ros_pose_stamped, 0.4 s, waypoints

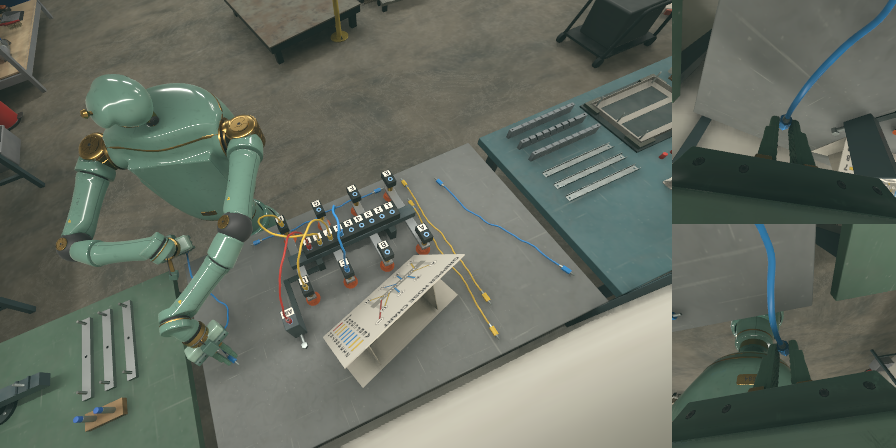R 315 -43 128, -40 -18 -90, 42 -91 0, 15. L 670 157 99, 34 40 -85, -76 64 0, 15. Base. Camera 801 600 1087, -49 -10 -87, 2 99 -13
right_pose: {position: {x: 0.3151, y: -0.0429, z: 0.1279}, orientation: {x: 0.952, y: 0.208, z: -0.218, w: 0.049}}
right_gripper: {position: 0.0146}
left_pose: {position: {x: 0.6702, y: 0.1574, z: 0.0992}, orientation: {x: -0.406, y: 0.871, z: 0.115, w: 0.251}}
left_gripper: {position: 0.0146}
base: {forward: 0.0000, left: 0.0000, turn_left: 0.000}

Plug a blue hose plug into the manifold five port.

right_pose: {position: {x: 0.3692, y: -0.0432, z: 0.2046}, orientation: {x: 0.970, y: 0.228, z: -0.087, w: 0.020}}
right_gripper: {position: 0.0002}
left_pose: {position: {x: 0.6404, y: 0.1407, z: 0.1456}, orientation: {x: -0.580, y: 0.796, z: 0.101, w: 0.141}}
left_gripper: {position: 0.0000}
